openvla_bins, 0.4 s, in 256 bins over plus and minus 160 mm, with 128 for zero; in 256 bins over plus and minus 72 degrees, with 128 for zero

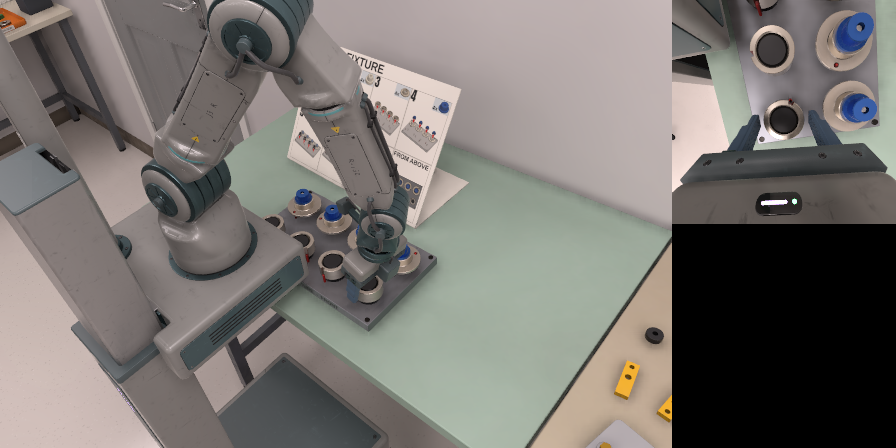R 60 109 1038, -6 58 82, 74 -52 43, 69. Base. Camera 850, -12 -72 -68

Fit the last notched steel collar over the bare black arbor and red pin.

123 97 111 127 132 131 170 128 128 128
